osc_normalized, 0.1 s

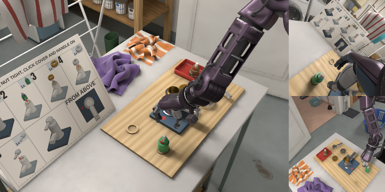R 435 -335 997, -1 0 -100, 93 -37 0, 42, tips 13 12 105, 20 67 105, 6 67 105, -8 34 56, -18 33 50. Base. Camera 427 247 1683, 9 -70 -71, -99 -14 1

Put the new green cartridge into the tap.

[0.004, 0.014, -0.041, -0.008, 0.002, 0.006, -0.05, 0.000, 0.000, 0.000, 0.000, 0.000, 0.000, 0.000, 0.000, 0.000, 0.000, 0.000, 0.000, 0.000, 0.000, 0.000, 0.000, 0.000, 0.000]
